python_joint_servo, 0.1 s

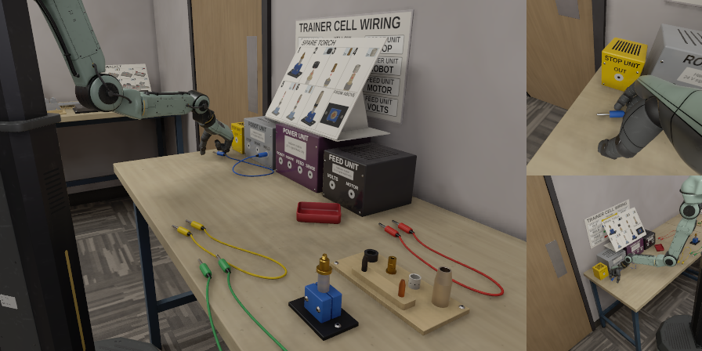R joints 25 9 76 11 -48 26, 636 -171 25, 24 38 -89, 70 -70 -10, 47, tips 19 11 149, 19 101 149, 8 53 89, -14 49 80. Torso joints 831. Base. Camera -764 -785 430, 91 27 -32, 28 -96 -1
arm.servo_j([0.428, 0.164, 1.325, 0.198, -0.830, 0.450])
arm.gripper.move(0.047)
arm.move_thumb(0.019, 0.011, 0.149)
arm.move_index(0.019, 0.101, 0.149)
arm.move_middle(0.008, 0.053, 0.089)
arm.move_ring(-0.014, 0.049, 0.080)
torso.move(0.831)
base.move(0.000, 0.000, 0.000)

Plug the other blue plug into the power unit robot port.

arm.servo_j([0.436, 0.172, 1.310, 0.220, -0.828, 0.414])
arm.gripper.move(0.042)
arm.move_thumb(0.019, 0.015, 0.143)
arm.move_index(0.019, 0.097, 0.142)
